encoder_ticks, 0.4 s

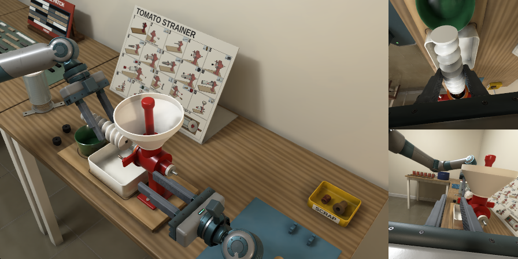R joints 17 30 -15 117 -68 65 -55, 487 -53 218, 0 100 -1, 100 0 0, 35. L joints 57 54 -52 100 104 -79 130, 587 226 149, -3 -63 -77, 100 1 -4, 51. Torso joints 703. Base. Camera 93 -508 888, 58 49 -65, 65 -76 2
2245,2385,1877,3378,1269,2787,1426,35,2699,2658,1453,3188,3234,1150,3526,51,703,0,0,2048

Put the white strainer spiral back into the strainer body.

2244,2385,1878,3379,1269,2787,1427,35,2745,2583,1420,3069,3309,1033,3582,41,703,0,0,2048
